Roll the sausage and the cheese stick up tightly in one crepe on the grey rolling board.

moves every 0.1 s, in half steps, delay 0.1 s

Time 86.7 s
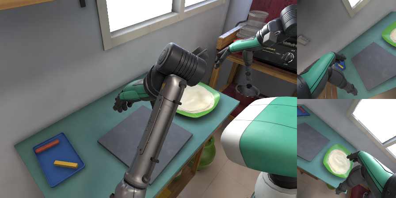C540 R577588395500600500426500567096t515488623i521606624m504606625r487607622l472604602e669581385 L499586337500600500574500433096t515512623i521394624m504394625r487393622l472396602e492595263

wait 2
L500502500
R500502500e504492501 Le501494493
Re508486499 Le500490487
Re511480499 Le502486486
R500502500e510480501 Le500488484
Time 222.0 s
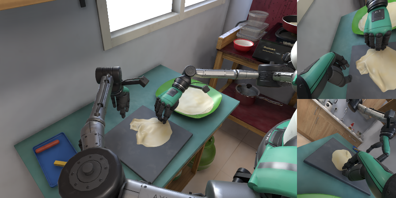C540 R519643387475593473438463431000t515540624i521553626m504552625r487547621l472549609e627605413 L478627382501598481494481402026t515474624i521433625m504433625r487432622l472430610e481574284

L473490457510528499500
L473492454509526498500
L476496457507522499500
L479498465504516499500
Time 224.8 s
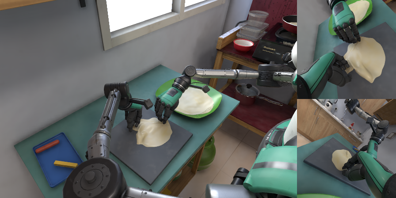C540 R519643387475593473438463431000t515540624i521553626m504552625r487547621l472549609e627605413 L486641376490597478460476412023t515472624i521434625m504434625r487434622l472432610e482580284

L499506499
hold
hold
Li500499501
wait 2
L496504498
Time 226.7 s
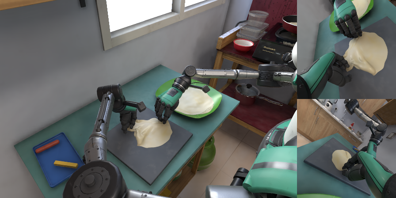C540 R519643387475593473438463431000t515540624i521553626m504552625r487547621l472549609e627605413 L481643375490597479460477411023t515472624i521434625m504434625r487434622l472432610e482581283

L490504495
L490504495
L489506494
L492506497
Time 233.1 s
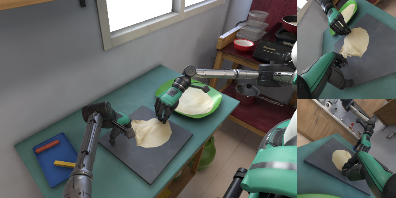C540 R519643387475593473438463431000t515540624i521553626m504552625r487547621l472549609e627605413 L475638361481598498450489414053t515487625i521418625m504419626r487419622l472416610e480579260

L509494508504466496500t500507500i500494500m500493500r500493500l500494499
L509496508503464495500t500502500i500498500m500498500r500498500l500498500
L512496508503464495500t500507500i500494500m500494500r500494500l500494499
L514496506504464496500t500503500i500498500m500498500r500498500l501501501
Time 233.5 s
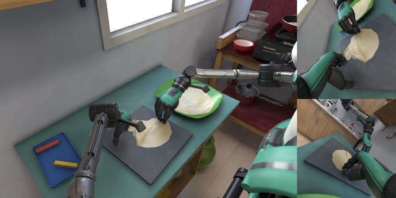C540 R519643387475593473438463431000t515540624i521553626m504552625r487547621l472549609e627605413 L477637362485599496472492404063t515492625i521414625m504414626r487413622l472411609e480579258

L514496506506464495500t500508500i500493500m500493500r500493500l501496499e499494496
L514496506505464493500t500503500i500497500m500497500r500497500l500498499
L515496508503464495500t500507500i500493500m500493500r500493500l499493497
L518498508504464496500t500503500i500496500m500496500r500496500l499495498
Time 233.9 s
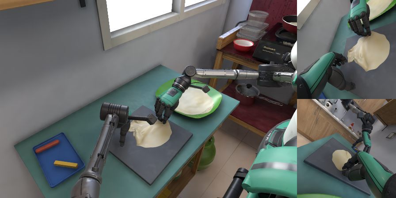C540 R519643387475593473437463431000t515540624i521553626m504552625r487547621l472549609e627605413 L480636363491599497499496400076t515499625i521408626m504408626r487407622l473408608e480578258

L519498507504464496500t500507500i500493500m500493500r500493500l500493497
L521498508503464495500t500504500i500497500m500496500r500496500l500495498
L521500508503464495500t500506499i500495499m500494499r500494500l499494497
L521500508504464496500
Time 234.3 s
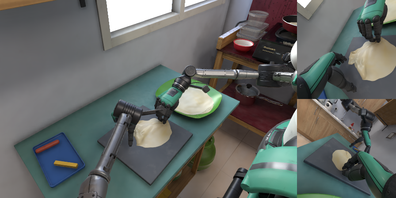C540 R519643387475593473438463431000t515540624i521553626m504552625r487547621l472549609e627605413 L483636365494600497522499403089t515505625i521401626m504402626r487401622l473403606e480579259

L521500508504466496500t500504499i500496499m500495500r501495500l499496498
L519500507503470495500t500501500i500498500m500498500r501498500
L517500507502476496500t500503499i500497499m500497500r500497500l500497498e499500517
L512498505501484499500i500498500l500498499
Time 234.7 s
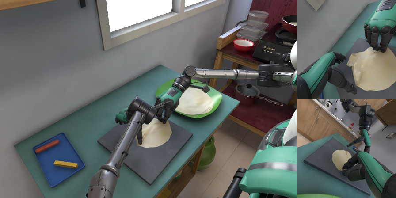C540 R519643387475593473438463431000t515540624i521553626m504552625r487547621l472549609e627605413 L489636367499600500549500413096t515510624i521396625m504395625r488395622l472397603e480582263

L507498502
L503500500500498500500
hold
hold
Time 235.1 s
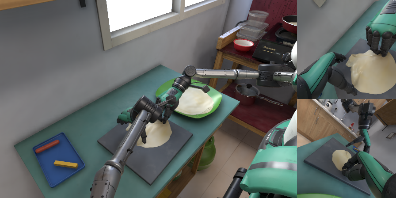C540 R519643387475593473438463431000t515540624i521553626m504552625r487547621l472549609e627605413 L490636367500600500555500417096t515512623i521394624m504394625r487393622l472396602e480581265

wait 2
Li500499500
Lt501506497i500492496m500496498r500499499
Lt500514493i500486492m500489494r500493495l500495497
Lt502520487i500480486m500481487r500486491l500491494
Lt501518486i500481485m501481486r500484489l498484486
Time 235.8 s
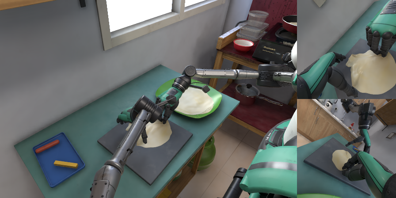C540 R519643387475593473438463431000t515540624i521553626m504552625r487547621l472549609e627605413 L490636367500600500555500417096t515519620i521389622m503389623r487391620l472395602e480581265

Lt498509492m501488490r500485488l498484485
Lt499503496
Lt500501498m500498498r500494495
Ll499497497
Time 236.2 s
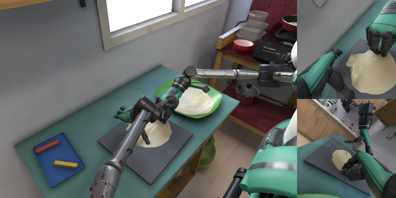C540 R519643387475593473438463431000t515540624i521553626m504552625r487547621l472549609e627605413 L490636367500600500555500417096t515536608i521370607m504370609r487372606l470377586e480581265

Lt500499501i500501501m499500500r500503503l500501502
L500502500t500496503i500503502m500502501
L500504500t500498501i500503502m500502502r500502502l501501502
L500504500t500494505i500508506m500507506r500505504l502504504
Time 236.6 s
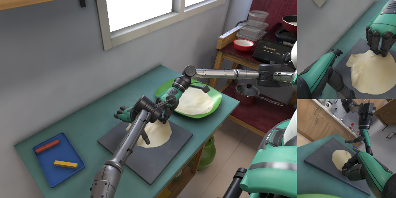C540 R519643387475593473438463431000t515540624i521553626m504552625r487547621l472549609e627605413 L490636367500600500555500417096t515535608i521371608m504370608r487372607l470378587e480581265

L501506501t500490508i500511509m500511509r500511508l502508508
L503506500i500511508m500512509r500513509l501510509
L503506500t500492505i500512508m500512508r500512508l500510509
L501506499t500495503i500512507m500512507r500512506l500511508
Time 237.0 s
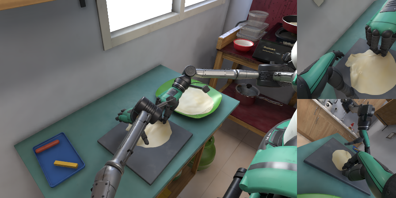C540 R519643387475593473438463431000t515540624i521553626m504552625r487547621l472549609e627605413 L490637368500600500555500417096t515525615i521382617m504381618r487383615l472386595e480582265

L501506499t500496502i500511506m500512505r500512504l500510507
L500504500t500496503i500511504m500511503r500511502l501509506
L500502500t500494504i500510502m500510501l501506504
Lt500493504r500505500l500501500
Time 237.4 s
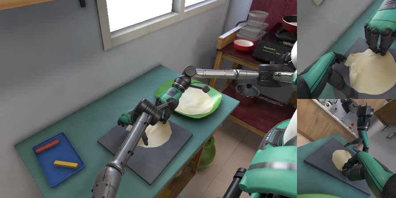C540 R519643387475593473438463431000t515540624i521553626m504552625r487547621l472549609e627605413 L491639367500600500555500417096t515519619i521397625m504396625r487398621l472399604e481583265

Lt500490504l500501501
Lt500491502i500499500
Lt500496501i500502500m500502500
Lt500497500i500501500m500501500
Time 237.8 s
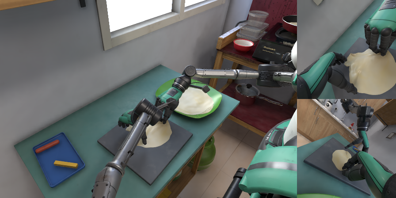C540 R519643387475593473438463431000t515540624i521553626m504552625r487547621l472549609e627605413 L491639367500600500555500417090t515508624i521403626m504403625r487403621l473402606e481583265

L501504499500498500500t500497500i500499500r500502500l500502501
L504510499500494500500t500491501i500502500m500502500
L507514502500494500500t499498500i500502500l500499500
L507514502t500496500l500501500
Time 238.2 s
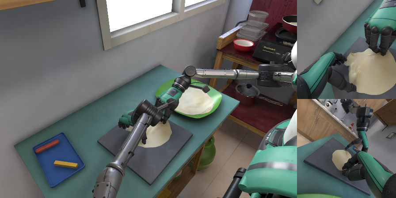C540 R519643387475593473438463431000t515540624i521553626m504552625r487547621l472549609e627605413 L491639367500600500556500417086t516504624i521403626m504404625r487404621l472403606e481583265

L503514500500498500500t500490501i500504501m500503501
L500512500t500501500i500499500m500500501
L500510500t500504499m500499500
L500508500i500498499
